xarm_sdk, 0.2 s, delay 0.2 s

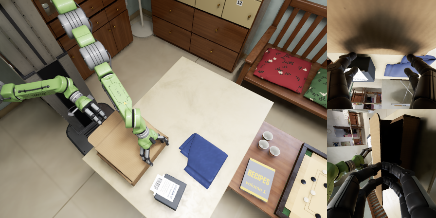R 432 3 177, 89 9 -45, -45 -4 -89, 0, tips 18 -4 146, 18 6 147, -18 8 147, -18 -1 144. L 724 84 102, 44 4 -90, -11 99 -1, 108, tips 17 62 147, 18 -62 147, -18 -63 147, -18 63 147. Base. Camera 960 -91 995, -36 36 -86, 73 68 -2
right.set_servo_cartesian([432.1, 2.5, 176.5, -116.8, 0.2, -84.0])
right.set_gripper_position(0)
right.move_thumb(17.9, -3.6, 145.9)
right.move_index(18.4, 5.8, 146.6)
right.move_middle(-18.4, 7.6, 146.6)
right.move_ring(-18.4, -1.4, 143.9)
left.set_servo_cartesian([724.1, 84.1, 101.5, -179.4, 25.9, -173.6])
left.set_gripper_position(731)
left.move_thumb(17.3, 62.4, 147.2)
left.move_index(18.4, -62.0, 147.3)
left.move_middle(-18.4, -62.7, 146.9)
left.move_ring(-18.4, 62.6, 146.9)
base.move(0.0, 0.0, 0.0)

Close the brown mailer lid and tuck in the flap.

right.set_servo_cartesian([440.5, 2.6, 158.9, -116.1, -0.2, -84.2])
right.move_thumb(18.4, 7.4, 140.4)
right.move_index(18.4, -12.6, 137.6)
right.move_middle(-18.4, -10.5, 137.8)
right.move_ring(-18.4, 12.5, 138.1)
left.set_servo_cartesian([719.2, 84.6, 93.4, -180.0, 25.1, -174.4])
left.set_gripper_position(739)
left.move_thumb(18.0, 62.4, 146.9)
left.move_index(18.4, -62.2, 147.3)
left.move_middle(-18.4, -62.4, 146.9)
left.move_ring(-18.4, 62.3, 146.9)
